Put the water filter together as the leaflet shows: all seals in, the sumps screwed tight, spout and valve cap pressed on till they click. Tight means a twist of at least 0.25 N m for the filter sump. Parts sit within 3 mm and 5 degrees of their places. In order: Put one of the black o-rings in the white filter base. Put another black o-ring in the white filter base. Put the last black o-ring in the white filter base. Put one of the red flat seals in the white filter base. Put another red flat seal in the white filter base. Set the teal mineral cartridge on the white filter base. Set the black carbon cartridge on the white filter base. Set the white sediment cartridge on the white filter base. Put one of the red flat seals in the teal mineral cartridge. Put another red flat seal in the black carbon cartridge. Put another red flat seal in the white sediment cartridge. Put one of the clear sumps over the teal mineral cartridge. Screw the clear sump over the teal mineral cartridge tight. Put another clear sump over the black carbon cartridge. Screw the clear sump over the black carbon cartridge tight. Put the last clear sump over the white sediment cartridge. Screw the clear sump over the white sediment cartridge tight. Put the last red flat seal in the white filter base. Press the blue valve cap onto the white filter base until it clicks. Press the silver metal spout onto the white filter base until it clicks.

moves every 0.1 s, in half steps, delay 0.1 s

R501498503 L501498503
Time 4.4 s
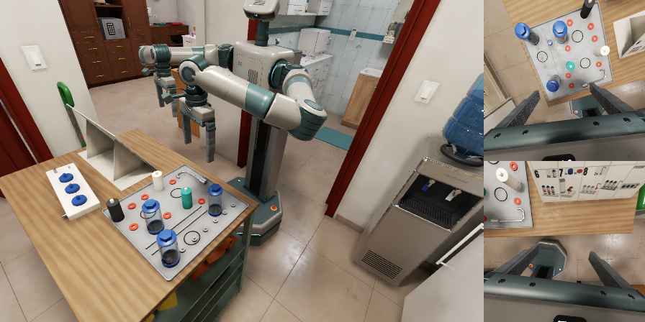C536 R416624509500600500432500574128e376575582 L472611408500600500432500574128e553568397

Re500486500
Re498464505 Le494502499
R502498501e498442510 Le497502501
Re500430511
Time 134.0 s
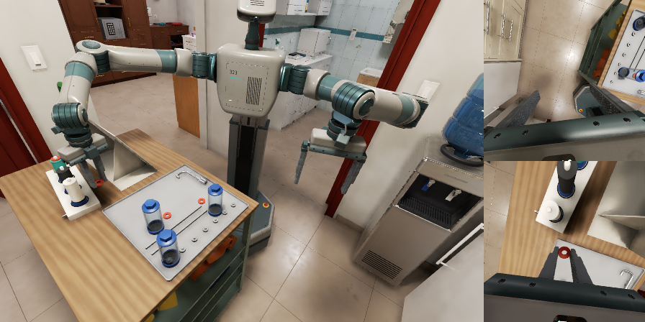C536 R378646398501600500544499590029e361557479 L569611372500600500402500522128e637563419

R384448524
R382460537
R382474548
R387488556
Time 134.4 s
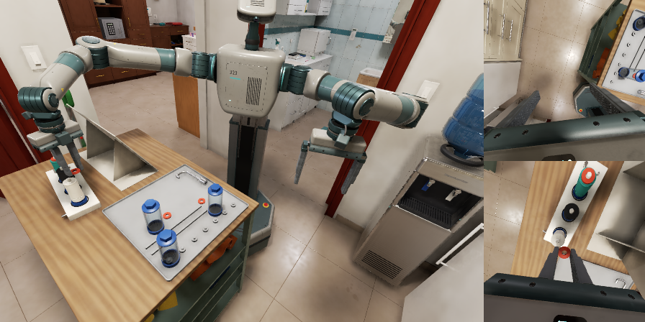C536 R358638402501600500544500590029e358555485 L569611372500600500402500522128e637563419

R395498558
R408504553
R434516538e493510516
R463524525
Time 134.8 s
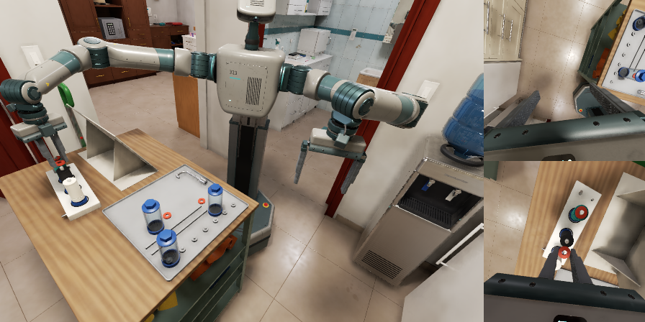C536 R339638412501600500544500590029e354558495 L568611372500600500402500522128e637563419

R485524513
R497514507
R503504503
hold
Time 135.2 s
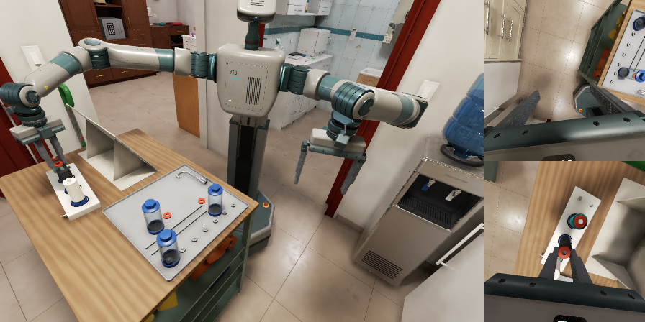C536 R337642413500600500544500590029e354558496 L568611372500600500402500522128e637563419

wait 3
R501498503
R503500503
R505506504
R507510503
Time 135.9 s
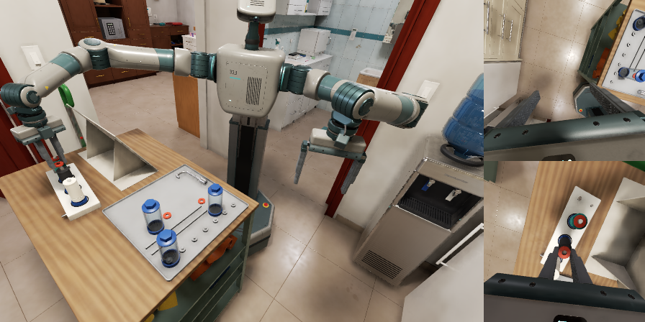C536 R337642413500600500544500590029e354558496 L568611372500600500402500522128e637563419

R505514502
R504516502
R503518503
R503516503
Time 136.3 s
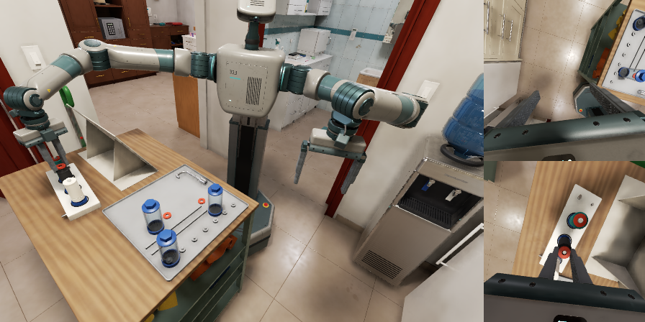C536 R338645413500600500544500590029e354559496 L568611372500600500402500522128e637563419

R503512503
hold
hold
hold
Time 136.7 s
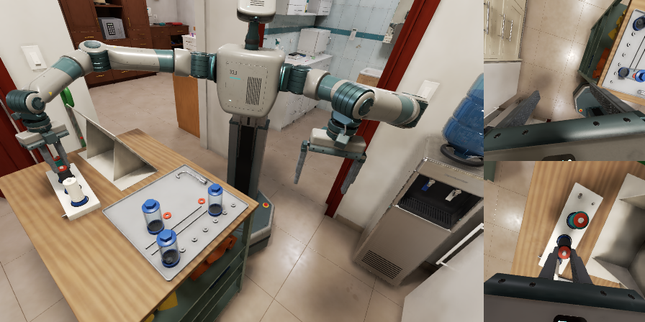C536 R338647413500600500544500590029e354561496 L568611372500600500402500522128e637563419

hold
hold
R504498502
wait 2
R504498502500500500515
hold
R501498503
R501498503
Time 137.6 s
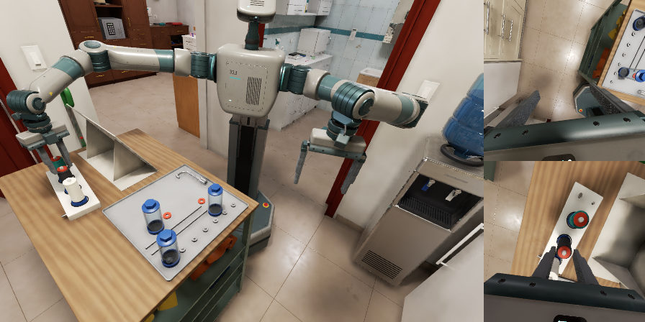C536 R338647413500600500544500590044e354561495 L568611372500600500402500522128e637563419

R501488503
R504472502
R527456503500502500500
R566454504500508500500
R607458502500512500500e501474507
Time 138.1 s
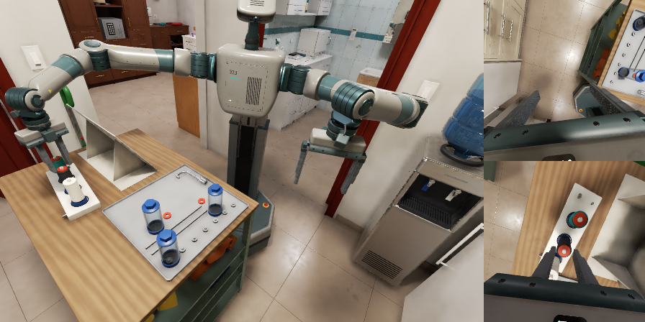C536 R339644413500600500544500590044e353559496 L568611372500600500402500522128e637563419

R630470504500516500500e503474497
R637478503500516500500
R642484502500516500500
R642488502501516498500
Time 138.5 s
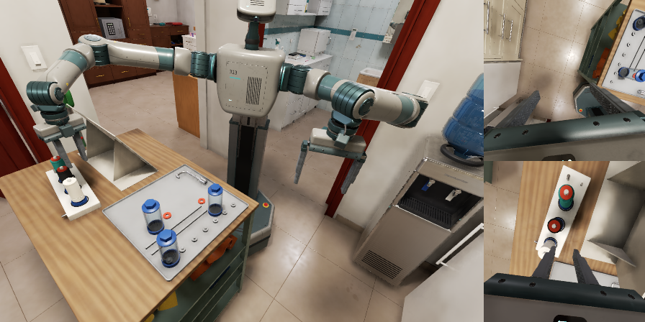C536 R361638414499600500552500585044e354554497 L569611372500600500402500522128e637563419

R644488501501518498500e516480464
R643492503501518498500e521478454
R645494504501518498500e523480449
R643496503501516498500e526484442
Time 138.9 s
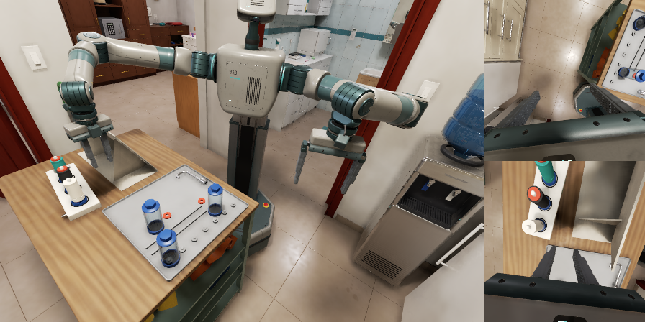C536 R385637414499600500561500579044e356551491 L568611372500600500402500522128e637563419

R644498501501516498500e532484433
R644500501501516498500e541482424
R644504501501516498500e548480418
R642512502499518497504
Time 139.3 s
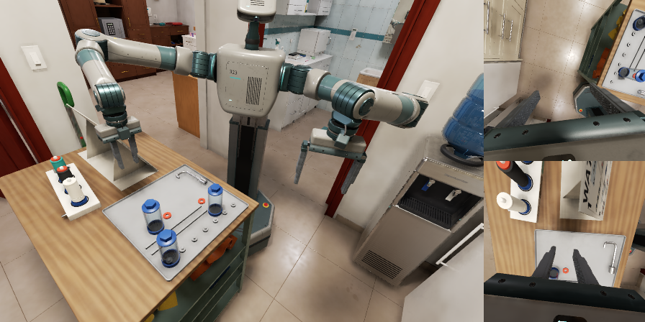C536 R407637414499600500567500574044e361549483 L569611372500600500402500522128e637563419

R639524503498518499500
R637538503498518499497
R632548500501518498500
R626558498501518498500e574524404
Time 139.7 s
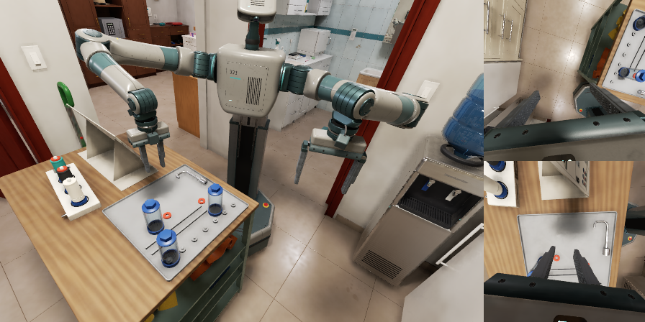C536 R431640415499600500575501566045e370547468 L569611372500600500402500522128e637563419

R621570500501518498500e577534407
R616580502498516499500e582544410
R611586502498516499500e584552415
R603586500498516499500e583558423
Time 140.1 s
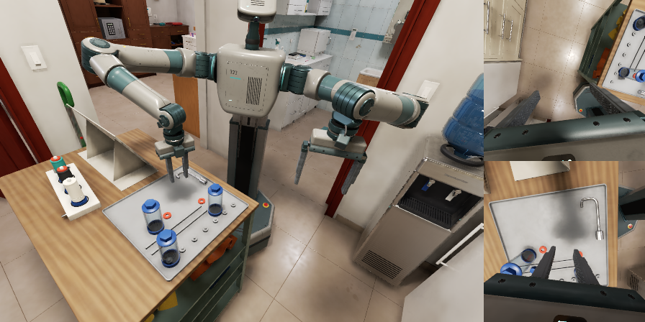C536 R452652414499600501581500558045e384552452 L569611372500600500402500522128e637563419

R596582501499514497500e581560433
R575574503499512497500
R547564503
R521548503
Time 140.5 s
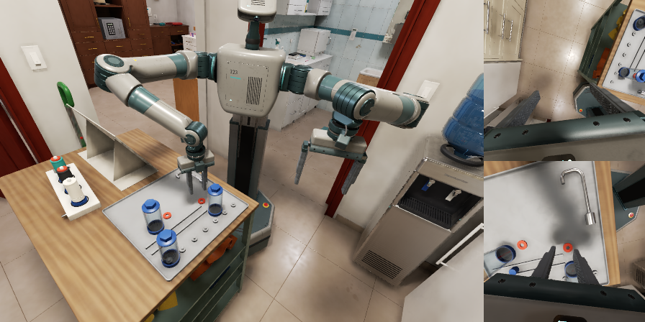C536 R470668414500600501587500550045e399563439 L569611372500600500402500522128e637563419

R504530502
hold
hold
hold
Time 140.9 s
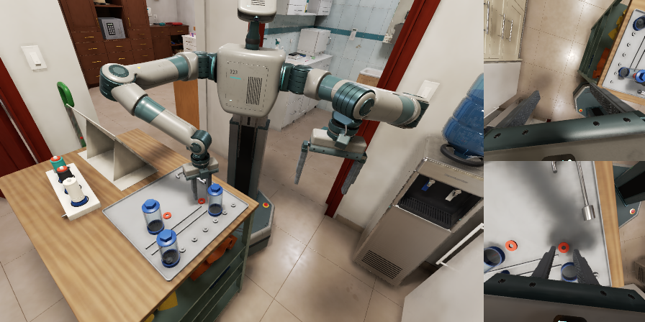C536 R472673414500600500587500549045e400566438 L569611372500600500402500522128e637563419

hold
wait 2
R496500505
hold
hold
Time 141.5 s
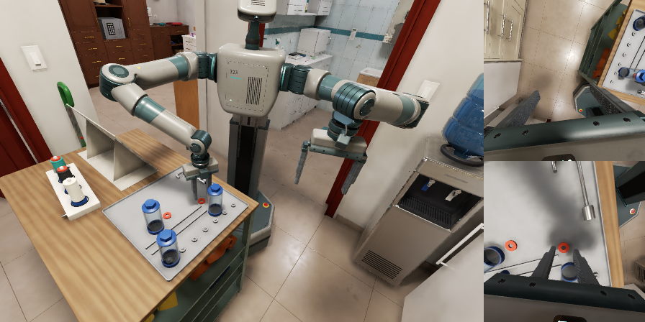C536 R472673414500600500587500550045e400566439 L569611372500600500402500522128e637563419

hold
R497498501
hold
R497500501
R499512502
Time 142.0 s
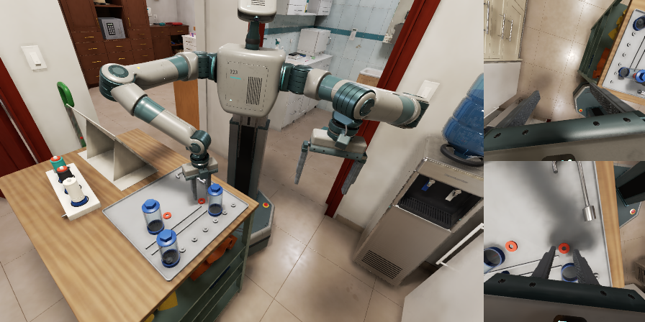C536 R471673414500600500587500550045e400566439 L569611372500600500402500522128e637563419

R501526503
R501536503
R500536500
R497528501
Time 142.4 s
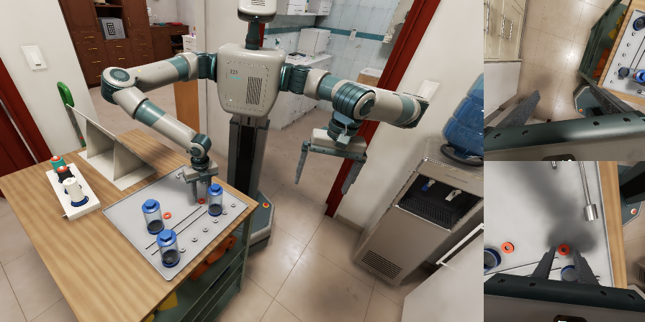C536 R472678414500600500587500550045e400569438 L569611372500600500402500522128e637563419

hold
hold
R499500502
hold
R499500502500500500479
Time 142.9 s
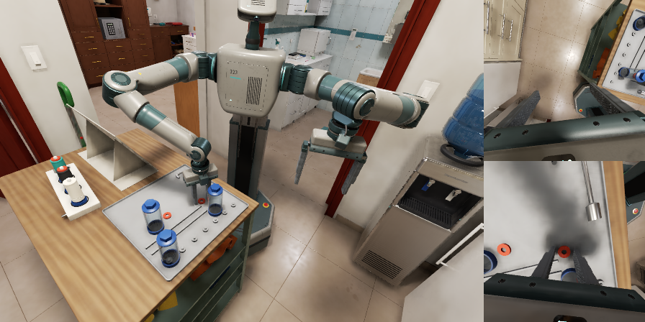C536 R471681414500600500587500550045e401572438 L569611372500600500402500522128e637563419

hold
hold
hold
R499490502
R499478502500500500495
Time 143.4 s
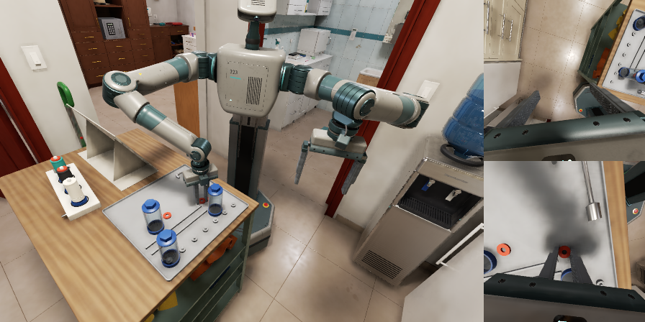C536 R471681414500600500587500550029e401572438 L569611372500600500402500522128e637563419

R499460502e497470501 Le494502495
R498446504
R498444505
R498456504
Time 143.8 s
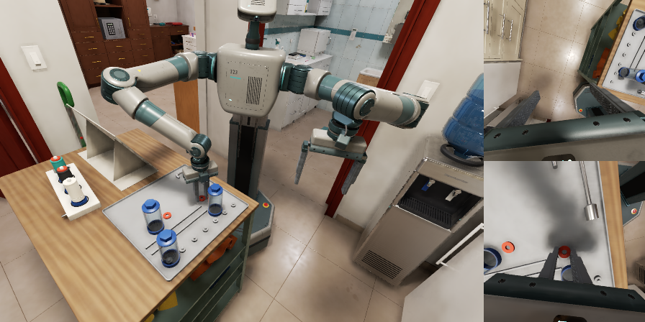C536 R471676414500600500587500550029e400568438 L569611372500600500402500522128e637563419

R498472504
hold
hold
hold
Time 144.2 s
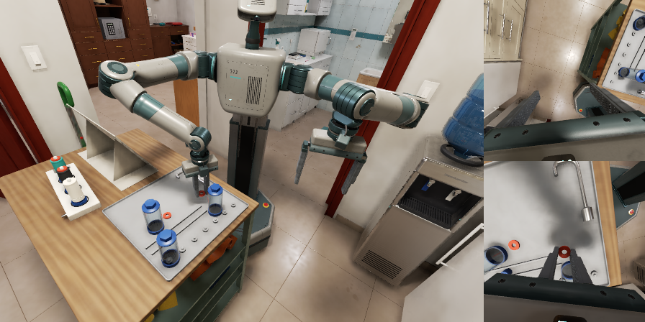C536 R471670414500600501587500550029e399564439 L569611372500600500402500522128e637563419

R489486500
R475474497
R439466494
R405466492
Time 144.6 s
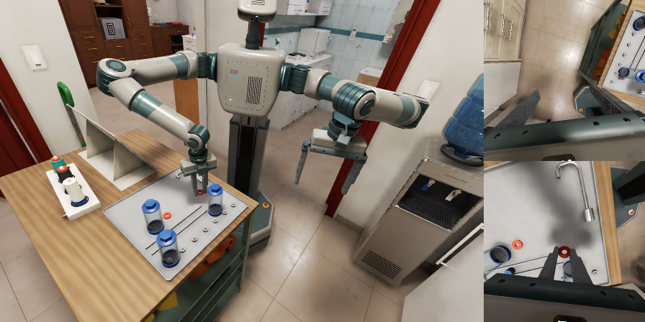C536 R468667414500600500587500550029e396562441 L569611372500600500402500522128e637563419

R377466491e418472566
R364464489
R363464489
R366462486
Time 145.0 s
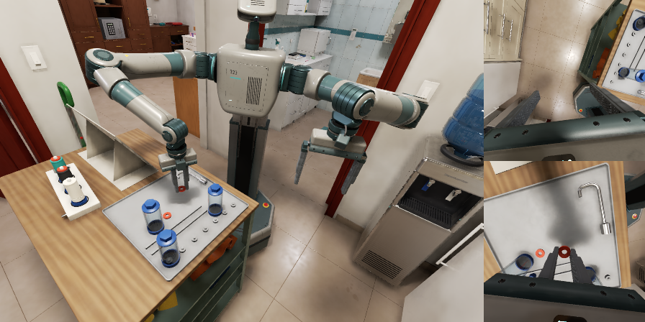C536 R449662411501600500587499550029e385558450 L569611372500600500402500522128e637564419

R366464486
R369464485e445484568
R366466486
R364464485
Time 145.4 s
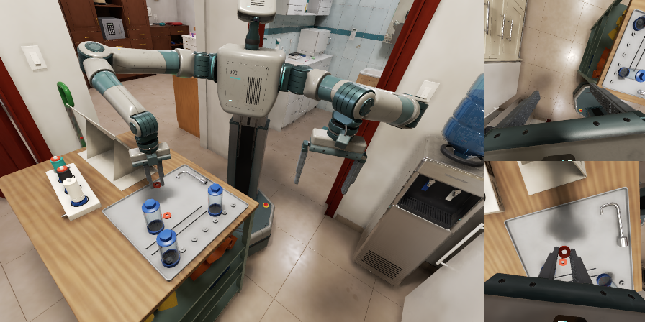C536 R423655408501600501587499550029e370555466 L569611372500600500402500522128e637564419

R366466486
R366466486
R367468484e473498545
R365468483e479498537
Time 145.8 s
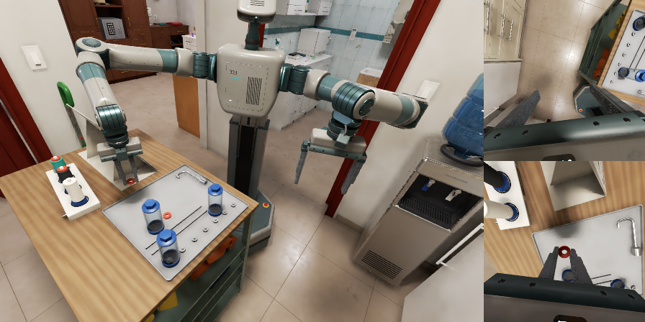C536 R403650405501600501587499550029e364555475 L569611372500600500402500522128e637564419

R365464483e484496530
R366462486e487500523
R367462484e492500518
R369466485e497502507
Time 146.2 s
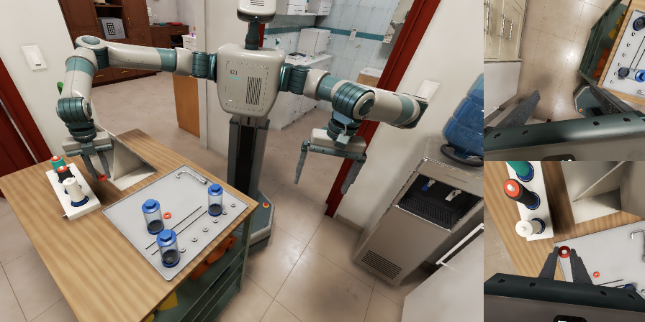C536 R380644402501600501587499550029e360554481 L569611372500600500402500522128e637564419

R377470486e501504498
R391476488e504506491
R420492492e506508487
R447510496
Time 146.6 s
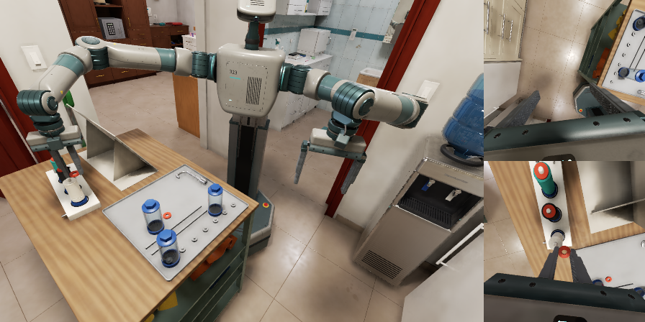C536 R357640399501600501587499550029e360555483 L568611372500600500402500522128e637564419

R472516498
R489512500
hold
hold
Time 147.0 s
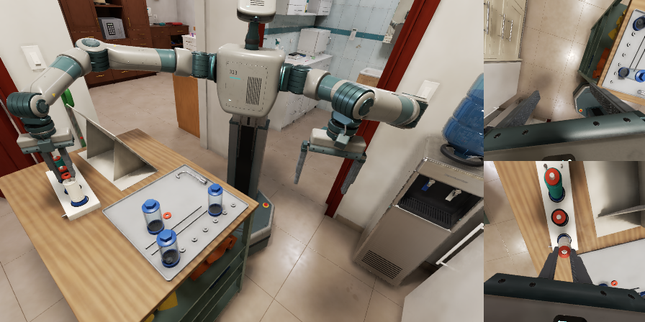C536 R354642398500600501587499550029e360556482 L568611372500600500402500522128e637564419

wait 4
R504496502
hold
hold
hold
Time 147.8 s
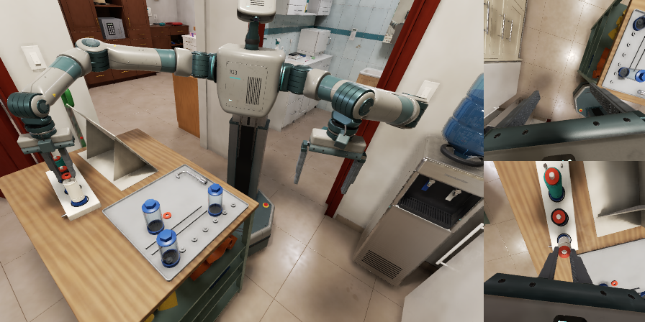C536 R354642398500600501587500550029e360556482 L568611372500600500402500522128e637564419

hold
R502504501
R500508500
R500512500
R500512500
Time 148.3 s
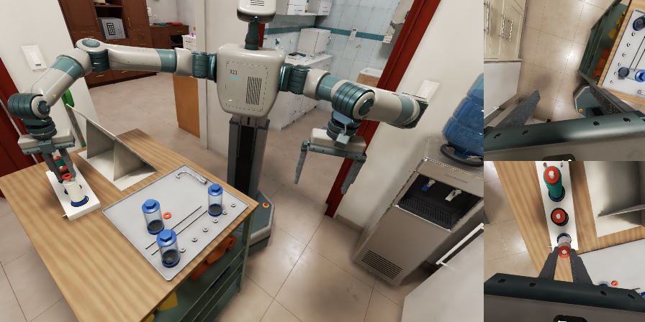C536 R354643398500600501587500550029e360557481 L568611372500600500402500522128e637564419

R502516501
R502518501
R501516503
R499510502
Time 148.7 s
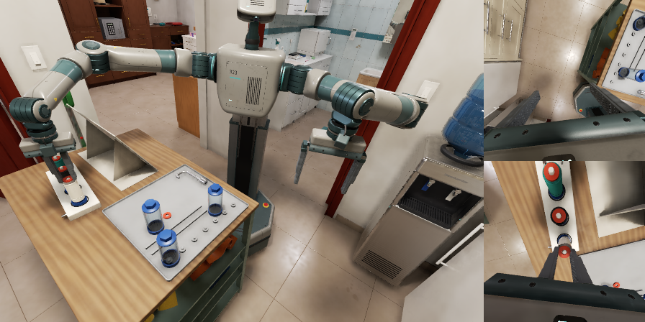C536 R354646398500600501587500550029e360558481 L568611372500600500402500522128e637564419

hold
hold
hold
R503498503500500500515
hold
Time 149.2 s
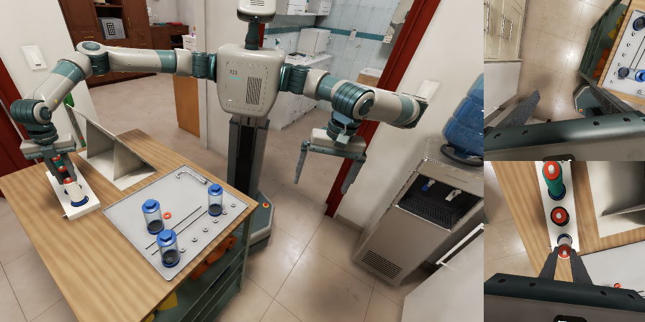C536 R354647398500600501587500550029e360559481 L568611372500600500402500522128e637564419

hold
hold
R502494501
R502482501
R506468501498498499500
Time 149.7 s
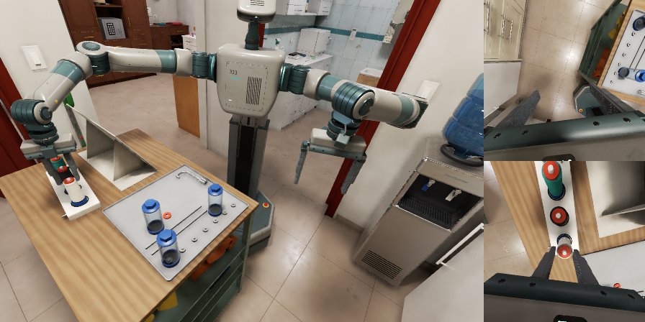C536 R354647398500600501587499550044e360559481 L568611372500600500402500522128e637564419

R528462495498488499500
R553464489500476500504
R579474481499466502500
R592482476499460502500
